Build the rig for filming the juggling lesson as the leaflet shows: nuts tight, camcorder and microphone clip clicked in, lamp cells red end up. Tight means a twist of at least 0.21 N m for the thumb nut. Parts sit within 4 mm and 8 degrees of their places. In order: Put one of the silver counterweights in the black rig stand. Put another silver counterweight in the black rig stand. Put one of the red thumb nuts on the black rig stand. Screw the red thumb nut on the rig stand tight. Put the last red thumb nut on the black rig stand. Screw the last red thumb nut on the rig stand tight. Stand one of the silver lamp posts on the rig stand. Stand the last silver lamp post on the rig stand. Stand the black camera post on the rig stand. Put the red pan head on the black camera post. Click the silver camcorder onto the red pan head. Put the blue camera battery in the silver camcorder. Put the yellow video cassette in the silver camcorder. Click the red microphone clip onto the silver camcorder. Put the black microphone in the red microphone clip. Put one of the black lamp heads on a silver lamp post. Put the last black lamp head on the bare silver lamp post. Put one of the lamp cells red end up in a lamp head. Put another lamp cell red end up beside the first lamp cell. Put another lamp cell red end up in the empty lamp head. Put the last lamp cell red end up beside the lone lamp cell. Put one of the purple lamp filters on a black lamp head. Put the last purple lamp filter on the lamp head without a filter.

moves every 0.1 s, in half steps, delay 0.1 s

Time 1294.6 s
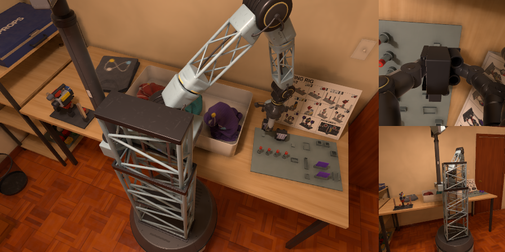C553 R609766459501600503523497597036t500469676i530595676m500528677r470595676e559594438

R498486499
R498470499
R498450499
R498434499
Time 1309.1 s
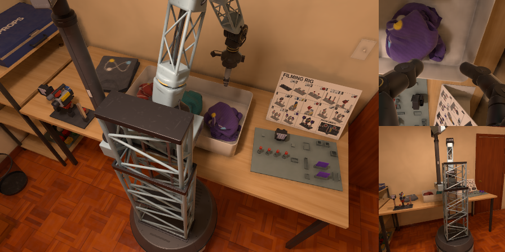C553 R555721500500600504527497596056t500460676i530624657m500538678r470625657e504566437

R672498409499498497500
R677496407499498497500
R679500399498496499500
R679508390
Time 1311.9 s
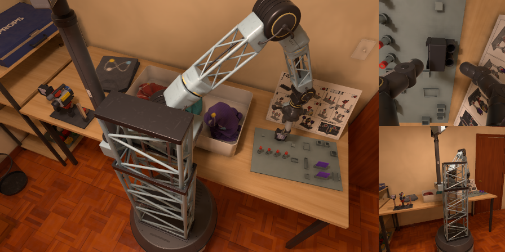C553 R629766454500600503523497597056t500460676i530624657m500539678r470625657e567601434

R502530501
R500532500
R500534500
R502522501
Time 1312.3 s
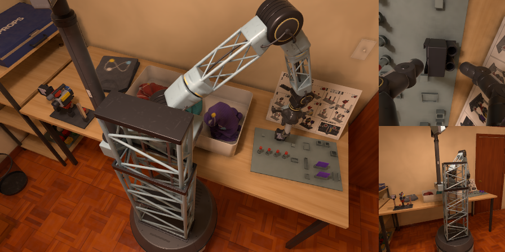C553 R630772454500600503523497597056t500460676i530624657m500539678r470625657e571605435

hold
hold
hold
hold
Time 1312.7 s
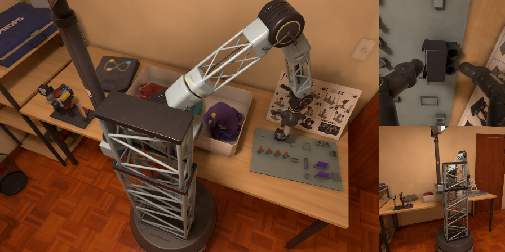C553 R630775454500600503523497597056t500460676i530624657m500539678r470625657e572607435

hold
hold
R499500497
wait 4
R500504500
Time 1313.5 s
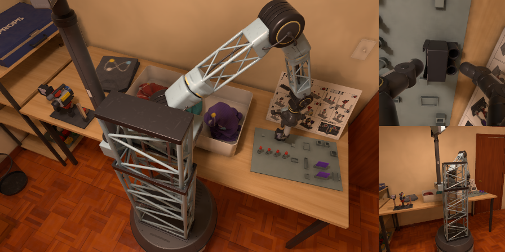C553 R630775454500600503523497597056t500460676i530624657m500539678r470625657e572607435

R500508500
R500512500
R500512500
R500510500
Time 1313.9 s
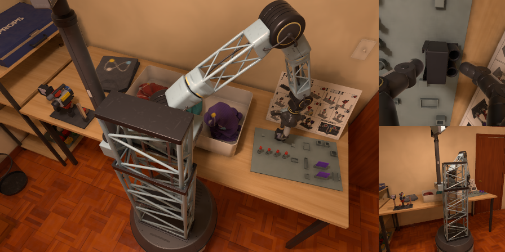C553 R630777454500600503523497597056t500460676i530624657m500539678r470625657e573608435

R499510502
R499510502
R500510500
R502510501
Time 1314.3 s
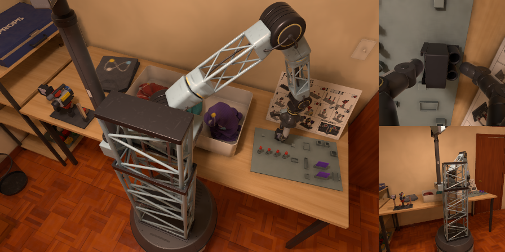C553 R630779454500600503523497597056t500460676i530624657m500539678r470625657e574609436

R502510501
R502510501
hold
hold
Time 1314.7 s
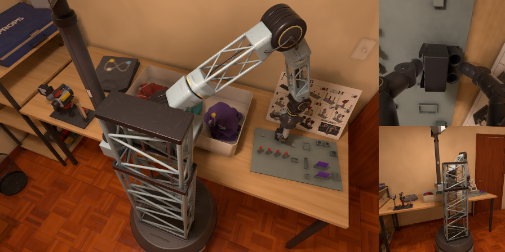C553 R631781454500600503523497597056t500460676i530624657m500539678r470625657e575611436

hold
hold
R496500498t500502500m500498500
R492500498t500505500m500495500
hold
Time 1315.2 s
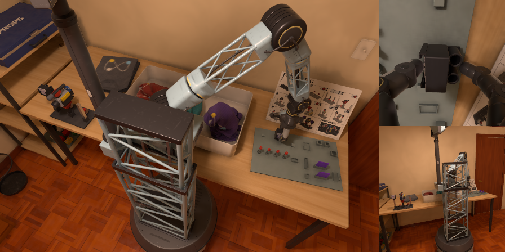C553 R630781454500600503523497597054t500460676i530624657m500538678r470625657e576611436

Rt500505500m500495500
R498500499t500505500m500496500
Rt500505500m500496500
Rt500505500m500496500
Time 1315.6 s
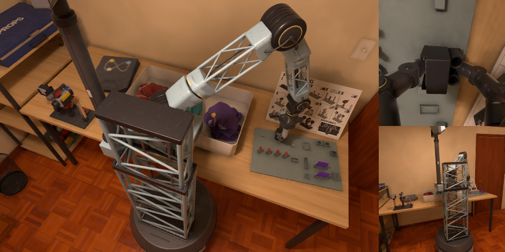C553 R629781454500600503523497597043t500466676i530624657m500532678r470625657e575611436

Rt500501500m500499500
Rt500505499i500498502m500492498r500499501
Rt500509497i500493506m500484495r500495504
Rt500513496i500493506m500479494r500491508
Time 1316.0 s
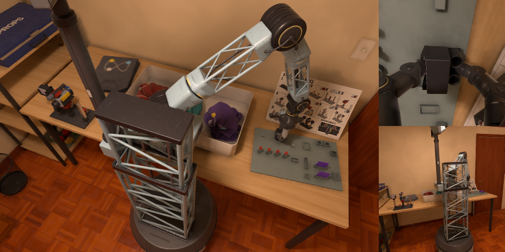C553 R629781454500600503523497597039t500468676i530624658m500530678r470624658e575611436

Ri500492506m500481494
Rt500514496i500492506m500480494r500492506
Ri500492506m500481494r500492506
Ri500492505r500492505
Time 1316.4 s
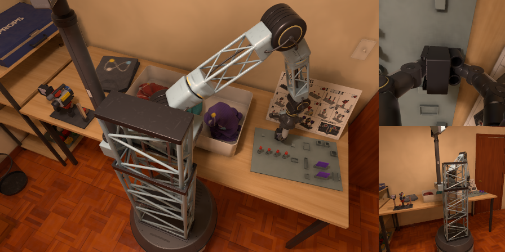C553 R629781454500600503523497597035t500469675i530613666m500528677r470614666e575611436

R500498500i500492505r500493505
R500496500i500492505r500495503
R500490500i500492505r500496502
R500486500r500499500
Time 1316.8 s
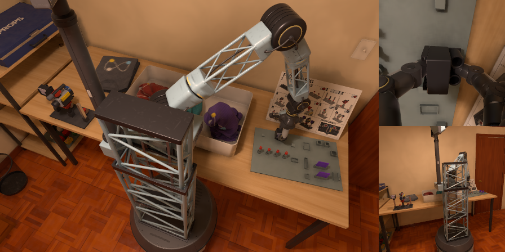C553 R630781454500600503523497597035t500470675i530604672m500528677r470605672e575611436

R497484501r500497501
R497480501r500495502
R500472500r500494503
R500462500r500494503
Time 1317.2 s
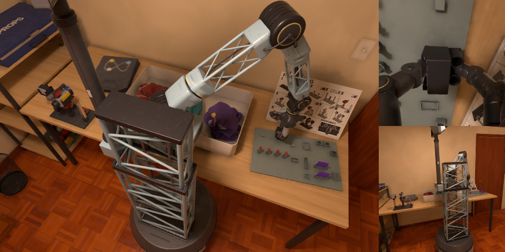C553 R629777454500600503523497597035t500470675i530599675m500528677r470601674e573608436

R500448500
R498442499
R500458500
R500484500
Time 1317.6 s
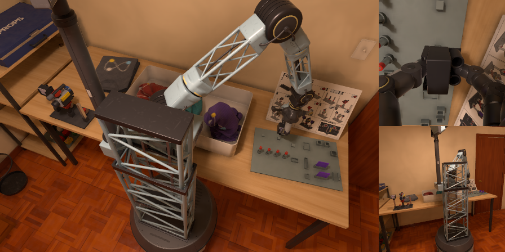C553 R629767454501600503523497597035t500470675i530599675m500528677r470596676e568602434

hold
hold
R498490499
R498478499
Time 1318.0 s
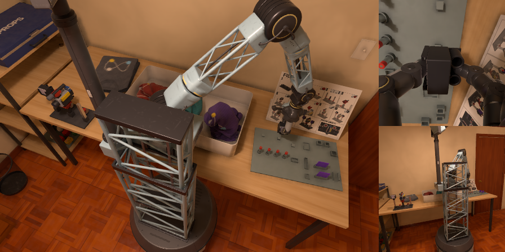C553 R629766454500600503523497597035t500470675i530599675m500528677r470596676e567601434

R500460500
R499444502
R497426507
R491410514
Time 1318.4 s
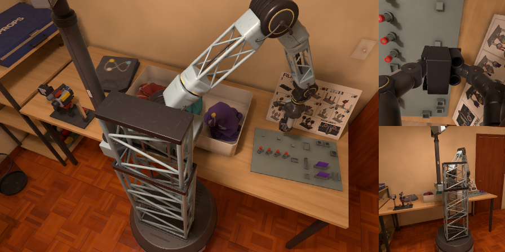C553 R629757454501600503523497597035t500470675i530599675m500528677r470596676e563596433

R479396521
R461388530
R432394550
R407408569
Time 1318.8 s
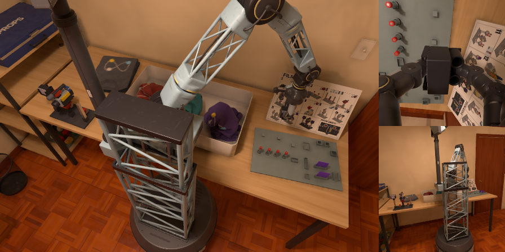C553 R624736459501600503523497597035t500470675i530599675m500528677r470596676e549585432

R381444583499502502500
R366476586
R357496587501504503500
R353500585
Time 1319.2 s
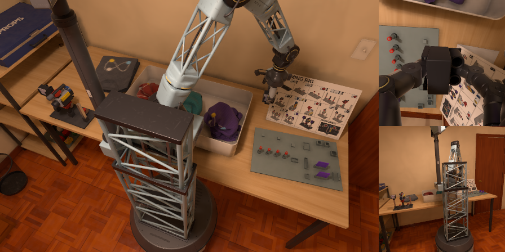C553 R599726476501600503524497597034t500470675i530599675m500528677r470596676e530574435

R353498580
R353498576499502502500
R351498575500504500500
R347498573
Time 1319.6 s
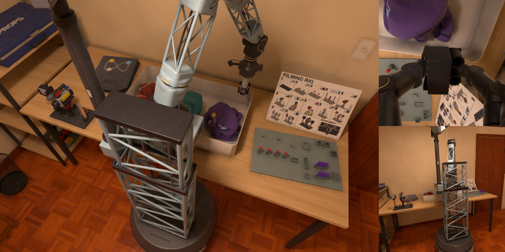C553 R569726492501600503527497596034t500470675i530599675m500528677r470596676e514569439

R348500572501502503500
R352504569501502503500
R352504569501504503500
R352500569
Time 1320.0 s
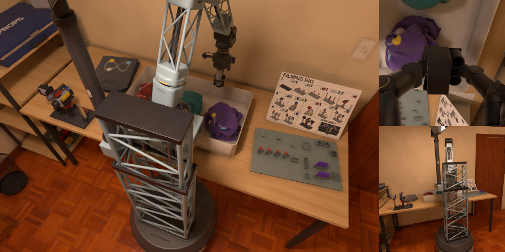C553 R538726507501600503529497596034t500470675i530599675m500527677r470596676e502567442

R348498567501502503500
R346498566501502503500
R345500561
R343500551502502501500
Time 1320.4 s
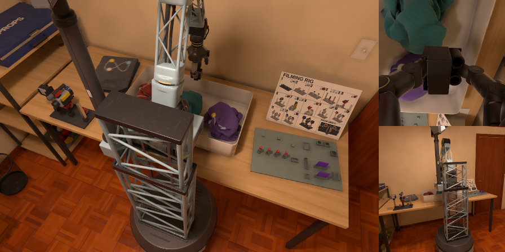C553 R507726521501600503531497595034t500470675i530599675m500527677r470596676e493567447

R341500539502504501500
R339500530
R337502517501502503500
R335502506499502502500
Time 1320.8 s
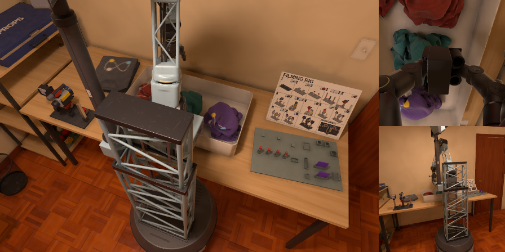C553 R474726528502600503533496594034t500470675i530599675m500527677r470596676e483568452

R334500494499502502500
R333498482501502503500
R334496467501504503500
R335496452
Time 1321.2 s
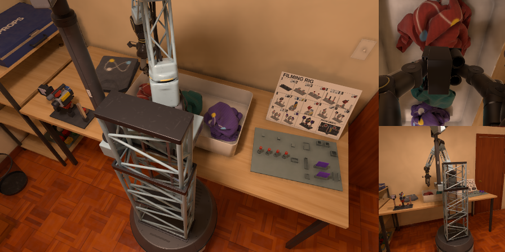C553 R440726527502600503535496594033t500470675i530599675m500527677r470596676e471569456

R338498440499502502500
R341498435501502503500
R345500430e443510499
R351504427499502502500
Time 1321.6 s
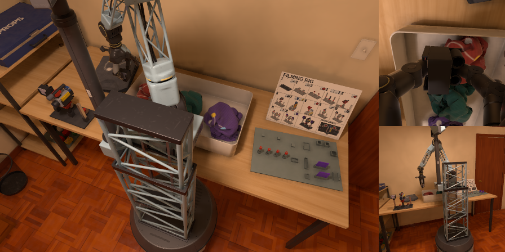C553 R406726515502600504537496593033t500471675i530599675m500527677r470596676e458571455

R355504424499502502500
R356500420499502502500
R365496420
R379496429
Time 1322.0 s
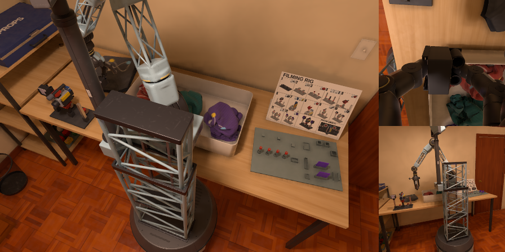C553 R376726499502600503538496592033t500471675i530599675m500527677r470596676e445573455

R396504439
R411512449
R433526459
R457540475
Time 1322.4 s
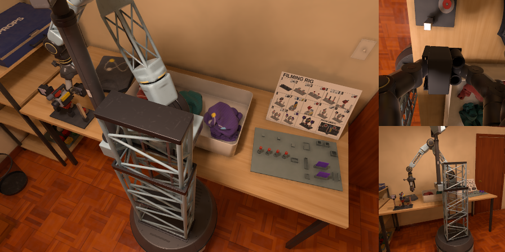C553 R355728487502600503538496592033t500471675i530599675m500527677r470596676e432578454

R479544488
R492534498
R498518499
R501508498
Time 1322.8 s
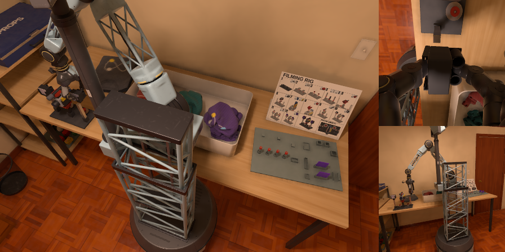C553 R351736485502600503538497592033t500471675i530599675m500527677r470596676e424582456

hold
hold
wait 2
R495500502
R490500502
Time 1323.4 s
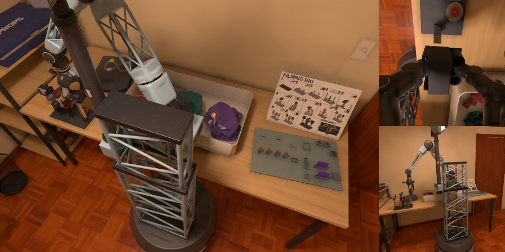C553 R351736484501600503538497592033t500471675i530599675m500527677r470596676e424582456

R485504504500502500500
R480506504
R478508505
R480510506
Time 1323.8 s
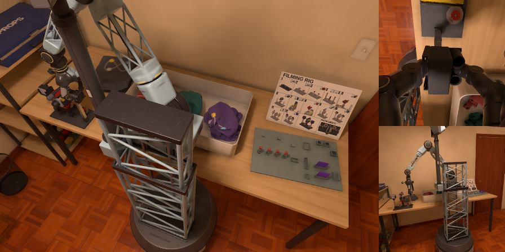C553 R348737485501600503539497592033t500471675i530599675m500527677r470596676e422584457

R488514503
R493514501
R497510501
R502508501
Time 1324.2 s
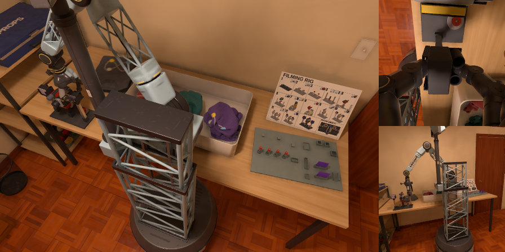C553 R345740486501600503539497592033t500471675i530599675m500527677r470596676e419587458

R502504501
hold
hold
hold
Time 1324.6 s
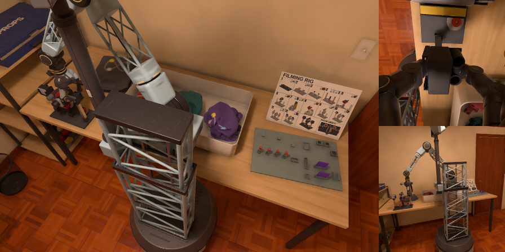C553 R345741486501600503539497592033t500471675i530599675m500527677r470596676e418587459

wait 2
R500502500
R500506500
R500508500
R500508500
R502508501
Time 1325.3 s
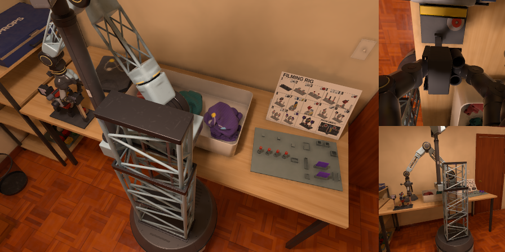C553 R344742486501600503539497592033t500471675i530599675m500527677r470596676e417588459

R502510501
R502510501
R500510500
R499508502
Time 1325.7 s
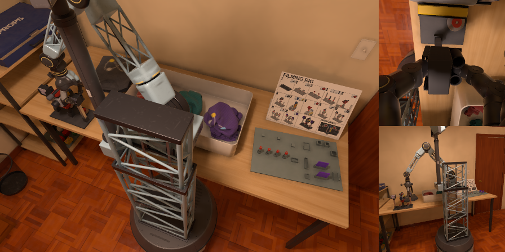C553 R345745486501600503539497592033t500471675i530599675m500527677r470596676e416589460

R499508502
R502508501
R503508499
R503506499
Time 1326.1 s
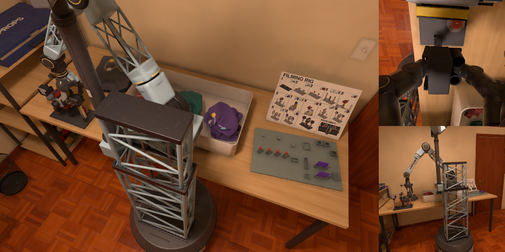C553 R344746487501600503539497592033t500471675i530599675m500527677r470596676e415590460

R501506498
R501506498
R500506500
R500498500
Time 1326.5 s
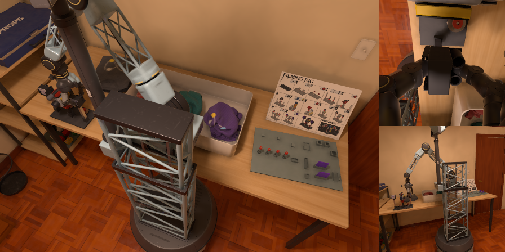C553 R345748486501600503539497592033t500471675i530599675m500527677r470596676e414590461

hold
hold
R502500501
hold
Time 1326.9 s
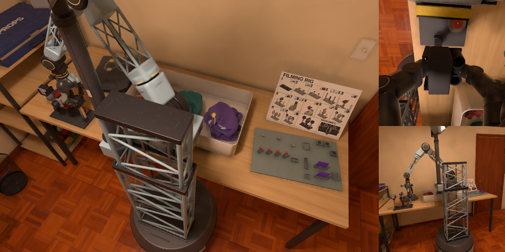C553 R345748486501600503539497592033t500471675i530599675m500527677r470596676e414590460

hold
Rt500511497i500500499
Rt500506498i500507495m500489497r500508496
Rt500499500i500516490m500499500r500517490
Rt500494501i500516490m500506501r500517490
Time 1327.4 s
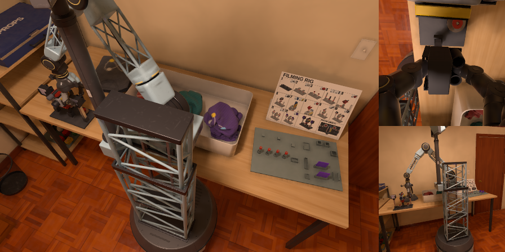C553 R345748486501600503539497592034t500470675i530603672m500527677r470600674e415590461

Rt500494501i500516489m500507501r500516489
Rt500494501i500513490m500507501r500515489
Rt500497500i500508493
Rt500499500m500505501
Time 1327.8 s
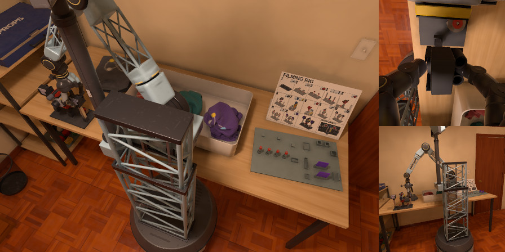C553 R345748486501600503539497592044t500464676i530623659m500532678r470621660e415590461

hold
hold
Rm500499500
Rm500498499
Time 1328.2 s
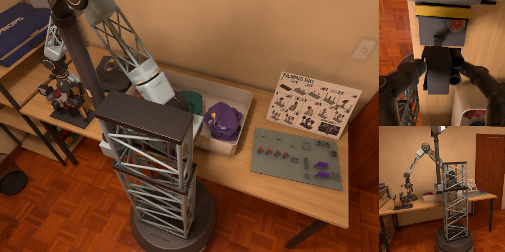C553 R345748486501600503539497592049t500464676i530624657m500536679r470624657e415590461

hold
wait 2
Rt500498500m500502500
Rt500494500m500506500
hold
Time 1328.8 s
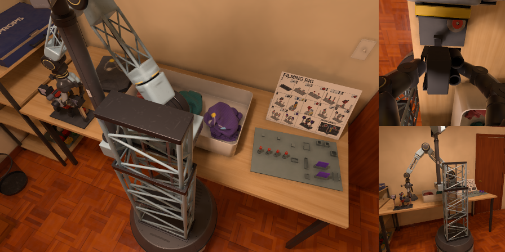C553 R345748486501600503539497592048t500463676i530624657m500535678r470624657e415590461

Rt500496500
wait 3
R501498498
R501494498
R501490498
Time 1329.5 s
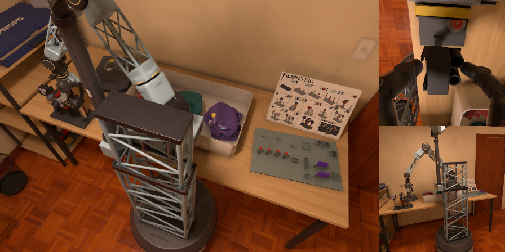C553 R345748486501600503539497592058t500459676i530624657m500540678r470624657e415590460

R502486501
R502480501
R500472500
R498466499
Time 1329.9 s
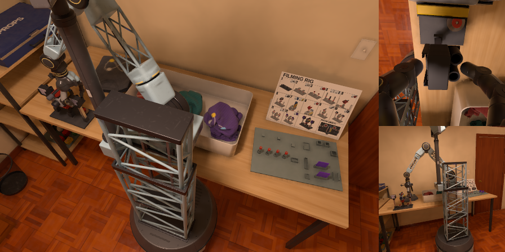C553 R345745486501600503539497592058t500459676i530624657m500540678r470624657e416589460

R496462498
R500462500
R502466501
R502478501
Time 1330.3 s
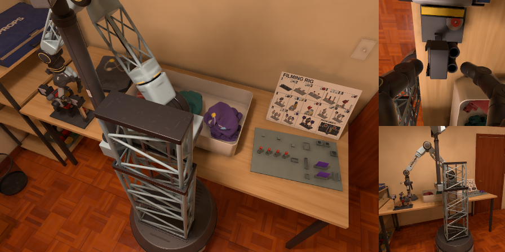C553 R344738486501600503539497592058t500459676i530624657m500540678r470624657e420585457

hold
hold
hold
hold
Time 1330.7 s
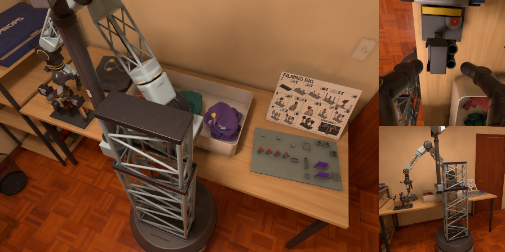C553 R345735486501600503539497592058t500459676i530624657m500540678r470625657e421584457

R501498498t500501500
R501490498t500504500m500497500
R503478499t500507500m500493500
R516470508t500510500m500490500
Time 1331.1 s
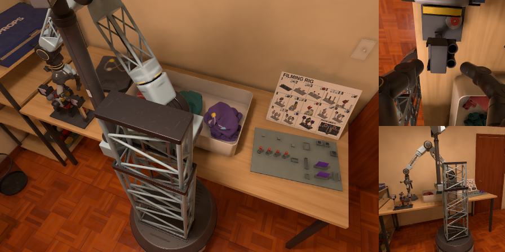C553 R345734486501600503539497592054t500460676i530624657m500538678r470625657e421584456

R533472518t500505500m500495500
R559482530t500505500m500496500
R578494537t500501500m500499500
R597500542t500506498i500497503m500492498r500497502
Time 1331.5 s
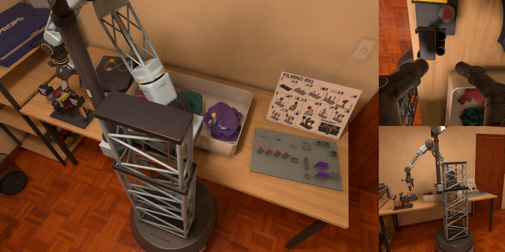C553 R353729491501600503539497592040t500468676i530624657m500531678r470625657e428580455

R613500547t500502500i500501500m500498500r500500499
R633496559t500503500i500501500m500497500r500501500
R650494572t500507499i500495504m500491498r500497503
R657494580t500501500i500499500m500499500r500501500
